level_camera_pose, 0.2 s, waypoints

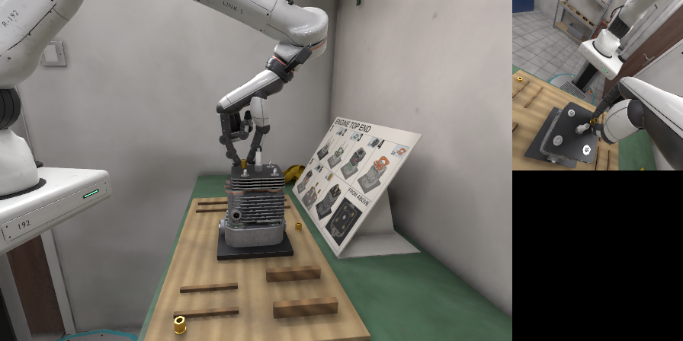R -31 139 594, 0 100 0, -100 0 5, 1, tips 13 50 176, 23 82 178, 9 62 94, -14 57 83, -31 57 76. Base. Camera 1144, 0 28 96, 100 1 0
R492535398500600500400500505001t500500500i500500500m500500500r500500500l500500500 B500500500

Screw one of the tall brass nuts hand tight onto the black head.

R493535399501600501400501504003t500498499i499501499r500500499
